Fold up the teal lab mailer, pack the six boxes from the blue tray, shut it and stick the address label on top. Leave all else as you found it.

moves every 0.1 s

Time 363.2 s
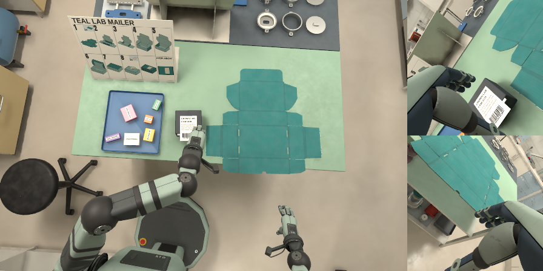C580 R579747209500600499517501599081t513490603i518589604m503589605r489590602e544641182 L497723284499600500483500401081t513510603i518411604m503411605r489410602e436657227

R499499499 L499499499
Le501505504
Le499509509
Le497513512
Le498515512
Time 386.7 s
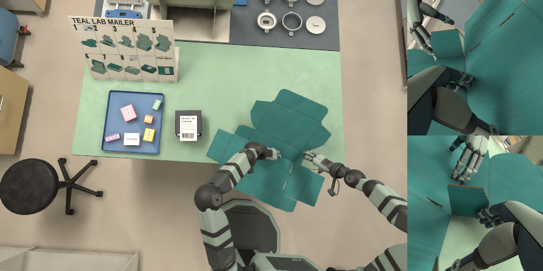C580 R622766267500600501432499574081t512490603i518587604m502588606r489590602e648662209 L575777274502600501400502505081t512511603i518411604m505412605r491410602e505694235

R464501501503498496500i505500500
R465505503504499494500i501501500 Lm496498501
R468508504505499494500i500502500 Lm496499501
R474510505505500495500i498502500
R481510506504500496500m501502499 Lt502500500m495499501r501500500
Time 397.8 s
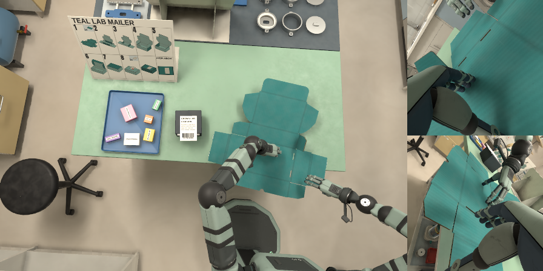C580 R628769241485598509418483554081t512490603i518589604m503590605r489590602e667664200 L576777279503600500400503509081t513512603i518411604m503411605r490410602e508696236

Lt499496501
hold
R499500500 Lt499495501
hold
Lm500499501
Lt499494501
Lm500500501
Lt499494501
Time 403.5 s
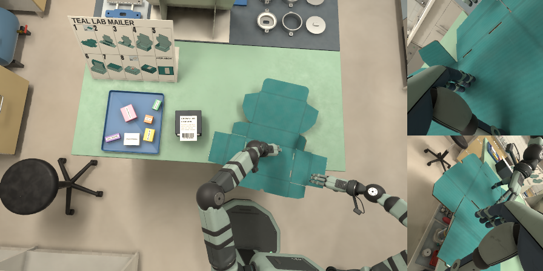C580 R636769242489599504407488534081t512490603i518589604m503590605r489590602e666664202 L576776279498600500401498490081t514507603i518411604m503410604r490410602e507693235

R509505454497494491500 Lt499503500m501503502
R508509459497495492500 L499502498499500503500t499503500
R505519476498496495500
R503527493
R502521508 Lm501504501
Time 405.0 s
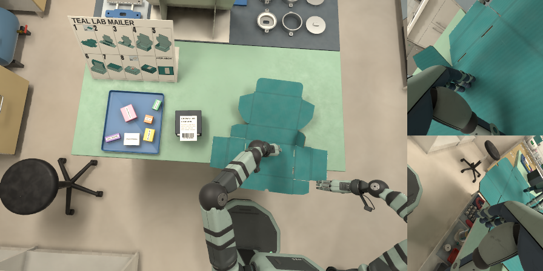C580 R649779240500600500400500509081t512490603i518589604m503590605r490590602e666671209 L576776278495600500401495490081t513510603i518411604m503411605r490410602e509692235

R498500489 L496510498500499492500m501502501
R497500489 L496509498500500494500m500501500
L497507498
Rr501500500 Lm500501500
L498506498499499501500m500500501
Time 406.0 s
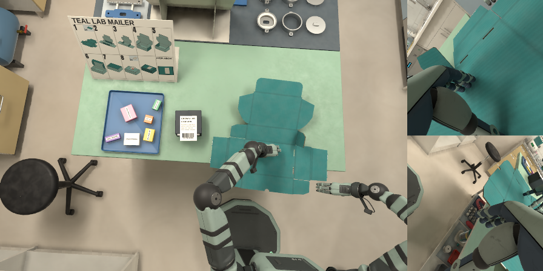C580 R648779236499600500400499509081t512490603i518589604m503590605r490590602e666670208 L576777278503600501401503490081t512511603i518411604m504412605r490410602e504695235

R490507463502510512500 L498509498t501499500m500498500
R486509453503513516500
R477511457504514518500
R465513471505513520500 Lm499497500
R455515485506512521500
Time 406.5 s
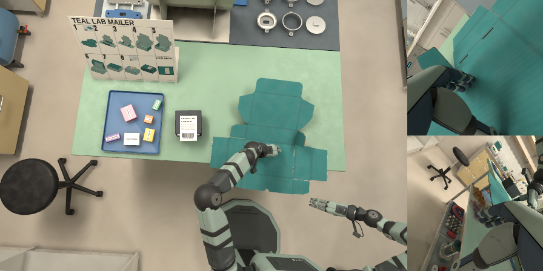C580 R637785217472596510409470529081t512490603i518589604m503590605r490590602e683681200 L576777278503600501401503490081t512511603i518411604m503411605r490410602e505695235

R448516494508511522500 Lt502498501
R446514500508510520500e528576489
R447512505507507517500e513569499
R447510507506503514500 Lm499496501
R447509509505501511500 Lt503497501
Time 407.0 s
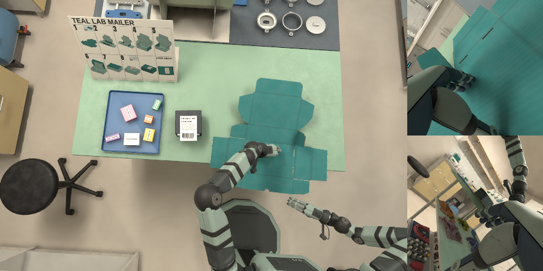C580 R609791218446580527429440536081t512490603i518589604m503590605r490590602e692716199 L576777278503600501401503490081t512511603i518411604m503412605r490410602e505695235

R452507516504500509500
R464504528 Lt503496501
R478495530
R490482519500500499500 Lm499496500
R497471508499502498500 Lt503495501m501499500
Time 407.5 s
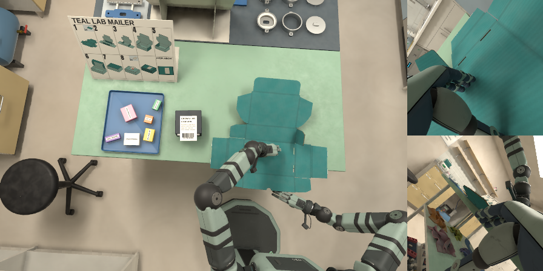C580 R594791229441575530433434534081t512490603i518589604m503590605r491589603e683723210 L576777279503600501401503490081t512511603i518411604m502408606r490410602e505695235

R499466503498503496500r498502499 Lt503494501m501500500
R499464505496503493500 Lt503495501
R500465509494503489500 Lm501502500
R501467515492504485500r498505499 Lt504497500
R501471519490504481500 Lt505497500m502504500
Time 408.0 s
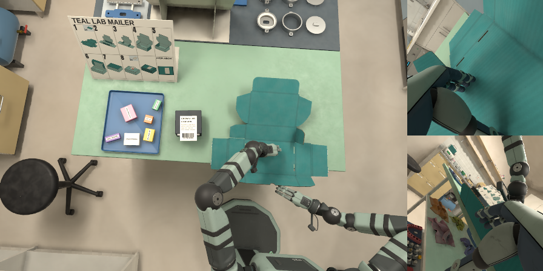C580 R595774233454585526427447543081t512489603i518589604m503590605r491587603e684700209 L576777279502600501401502490081t511510603i518411604m502407605r490410602e505695235

R502475524489505480500r497506498 Lt505496501
R502483528489506481500r497506498 Lm502505501
R502490529491506484500 Lt505496501m501505501
R501496525493506488500 Lt506496501m501505501
R501500518495505492500 Lm501506501
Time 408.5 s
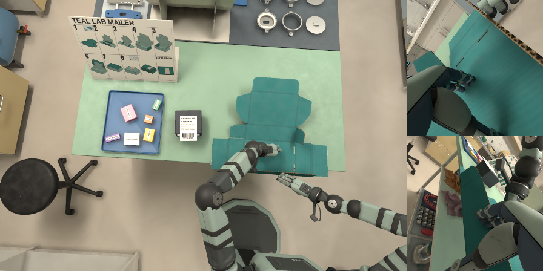C580 R596767244482597513420478556081t512489603i518589604m503590605r491591602e663669209 L576777279501600501400502490081t511510602i518411604m504408604r490410602e506694235

Rr496503499
R502502504499501498500 Lt507496501
Rr496502499 Lm500506502
R501502493502499503500
R501505475507495512500r496500500 Lt507496501
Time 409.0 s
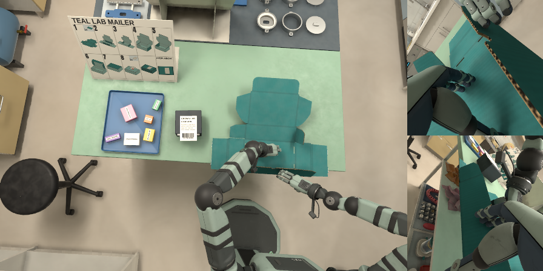C580 R596767246485598511420481557081t512489603i518589604m503590605r490592601e662668209 L576777279502600501400502491081t512510602i518411604m504409605r490410602e505695235

R508507463508492512500
R523507463501492501500r498500500 Lm500506501
R525505472496493493500r499499500
R514502485496496494500r500499501
Rr502499501
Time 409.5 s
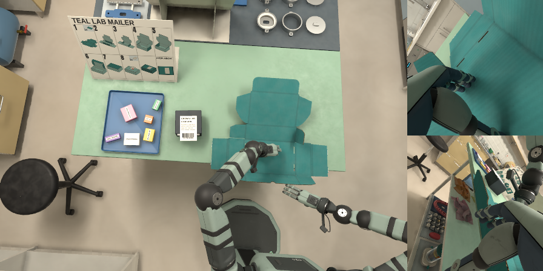C580 R603769231478597512415475546081t512490603i518589604m503590605r486592602e676674202 L576777279502600502400502491081t513510602i518411604m504411605r490410602e505695235

Rr503499501 Lm500505502
hold
Lm499505502
Lm499505501
hold
Lt505496501
hold
Lm499504501
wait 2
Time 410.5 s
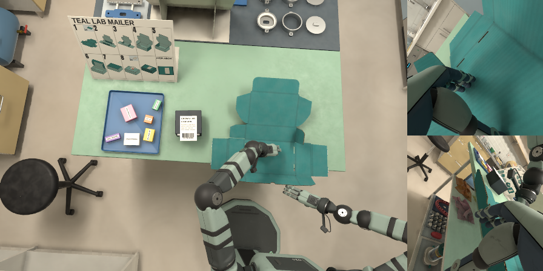C580 R604769231478597511415476547081t512490603i518589604m503590605r489591602e676673202 L576777279502600501400503491081t513510603i518411604m503411605r490410602e505695235

R503500499500500499500
R521498499497500494500 Lt505496501
R540496499494500488500
R550494500493500485500
R551497501492500485500 Lt504496501
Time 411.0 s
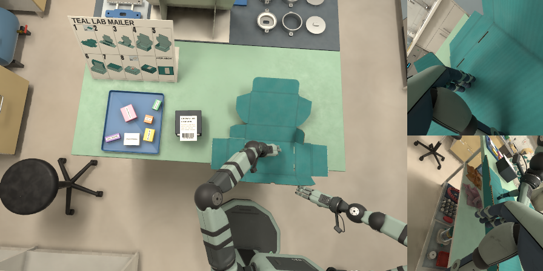C580 R620768230494600504412493547081t512489603i518589604m503590605r489591602e675665193 L576777279502600501400503491081t513510603i518411604m503411605r490410602e505695235

R547506512
R540514523498500496500 Lm500504500
R521512528499498499500 Lm500504500
R501503528500496499500
R488493529500493499500r499500499 Lt505496501m500503501
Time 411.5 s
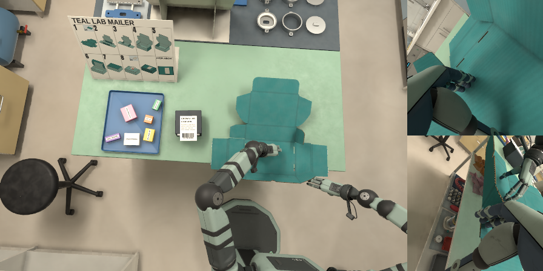C580 R633772241500600500410500544081t512489603i518589604m503590605r490590603e675666195 L576777279502600501400502491081t513510602i518411604m503411605r490410602e505695235

R485487530500492500500
R483486531500491500500
R480489531500490500500
R476493528500489500500
R472496522500488500500
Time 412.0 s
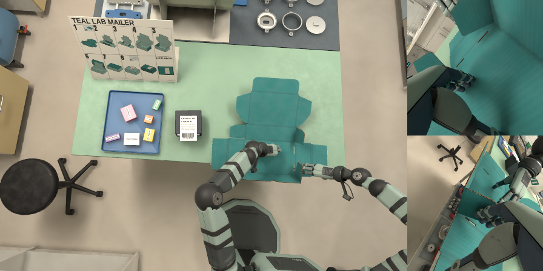C580 R625767256500600500404500529081t512489603i518589604m503589605r489590602e666667205 L576777279502600501400502491081t513510603i518411604m503411605r490410602e505695235

R469501511501488500500 Lm500503502
R469506501501487500500
R474509494500488500500
R481509491500490500500 Lm499503501
R490506493500494500500i500502499
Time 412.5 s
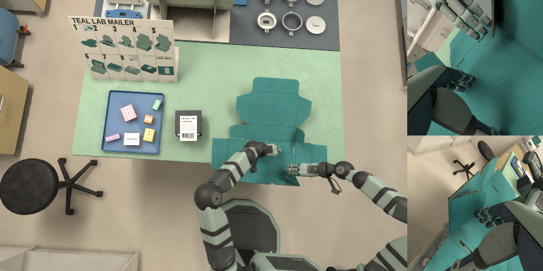C580 R611770257500600500400500507081t512489603i517588604m503590605r489590602e657670213 L576777279502600501400503491081t513509603i518411604m504411606r490410602e505695235

hold
Lm499502501
R502500501500501500500i501503499
R510497509500503500500 Lt504497501
R519495517500506500500i501504499 Lm500502500
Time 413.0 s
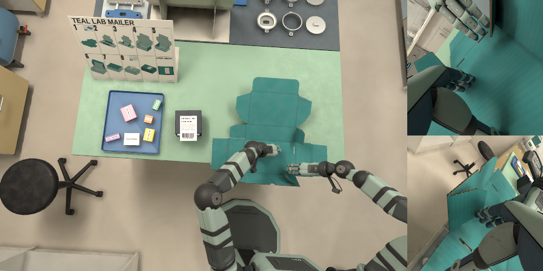C580 R613769259500600500400500509081t512489603i518589604m503590605r489590602e657671214 L576777279502600501400503491081t513509603i518411604m503410606r490410602e505695235

R525500519500508500500
R527506515500508500500
R532504508500508500500i500499500
R534498502500508500500
R523496499e515501490
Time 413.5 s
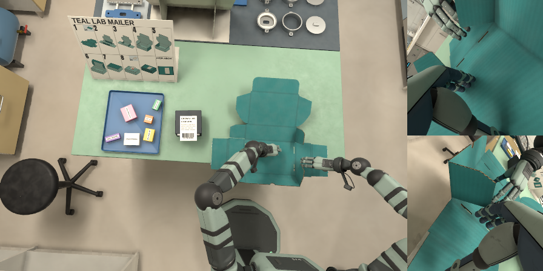C580 R627770264500600500402500522081t512489603i518590604m503590605r489590602e665673211 L576777279502600501400502491081t513510603i518411604m503411605r490410602e505694235

R508498499 Lt504496500
hold
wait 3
Lt503497501
hold
hold
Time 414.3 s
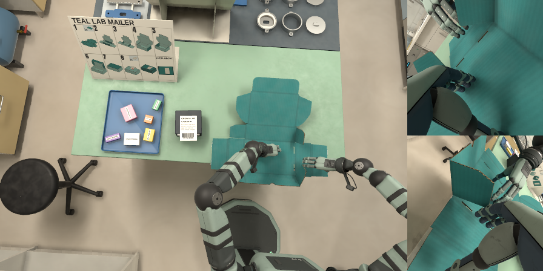C580 R629770264500600500403500523081t512489603i518589604m503590605r489590602e667673210 L576777279502600501400502491081t513510602i518411604m503410605r490410602e505695235

Lm500503502
hold
hold
hold
R511500488501503503500
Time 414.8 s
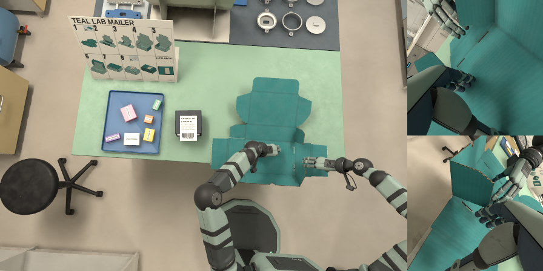C580 R630770263500600500403500523081t512489603i518589604m503590605r489590602e667673210 L576777279503600501400503491081t513509602i518411604m503410606r490410602e505695235

R521501476502506507500
R528503466504508513500 Lm499502500
R527506460506508518500
R519513455509508526500
R508519456511506532500
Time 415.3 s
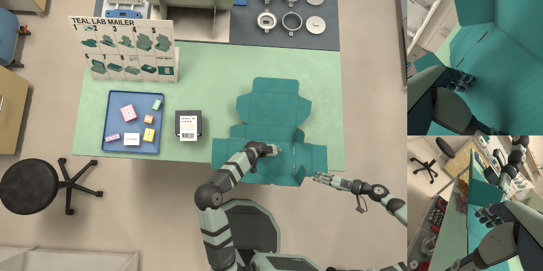C580 R640772246474596511410472534081t512489603i518590604m503590605r489590602e688680191 L576777278502600501400502491081t513509602i518411604m503410605r490410602e505695235

R499524471510504527500e540564468
R496526486507503519500
R494526495505502513500
R494526497505502512500
R494528498505502511500 Lm500502501
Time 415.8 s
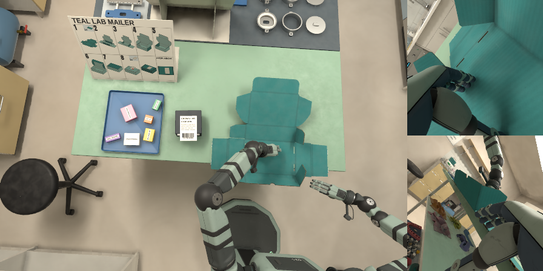C580 R637786238442577527430436532081t512489603i518590604m503590605r489590602e700708183 L576777278502600501400502491081t513509602i518411604m503410605r490410602e505695235

R494529499504502510500e492540521
R492527504503502509500e486541526
R488517521502501506500
R486502534
R490483526 Lm500502501
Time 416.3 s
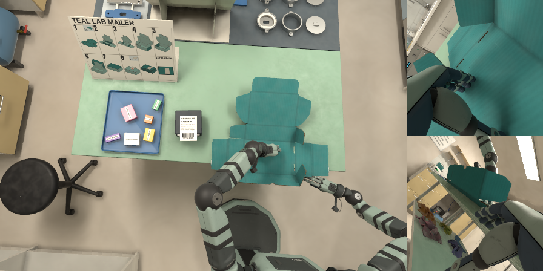C580 R633794247435569531437428530081t512489603i518590604m503589605r489590602e694724195 L576777279502600501400502490081t513509602i518411604m503410605r490410602e505695235

R497469510r500500501
R501462501
R502461501
R502461502500499500500 Lm501502501
R499463503500498500500m499503500
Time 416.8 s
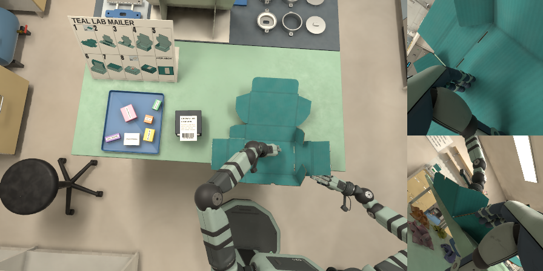C580 R634775249435569531437428530081t512489603i518589604m503588606r489590603e698711190 L576777279502600501400502490081t513509602i518411604m503410605r490410602e505695235

R492466505500495501500
R485470508500493501500
R481478511499494497500m501503499
R479484514498496494500i499501500
R478487514497498492500i497502500
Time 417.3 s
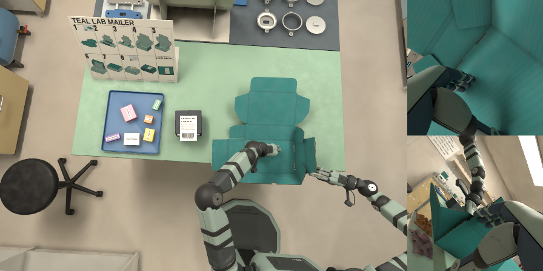C580 R626763254435573523432431525081t512489603i520588605m503589605r489590603e696702192 L576777279502600501401502490081t513509603i518411604m502410605r490410602e505695235

R477490512497499490500 Lm502502500
R479492508497500490500i496502499
R483494505498501492500i495503498
R491497503499501496500i495505498 Lm502502501
R499499502
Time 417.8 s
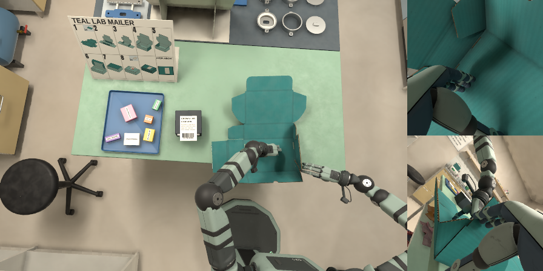C580 R619761257445581519423441526081t512489603i519585606m503589605r489590603e690692197 L576777279502600502401502490081t511508603i518411604m503410605r490410602e505695235

R511501500501502502500i495507497m501504499
R522503498501503504500i495507497
R531507494501504504500i495506497e517517478
R535511490501504503500i495505497e516516477
R535515487500504501500e513512478
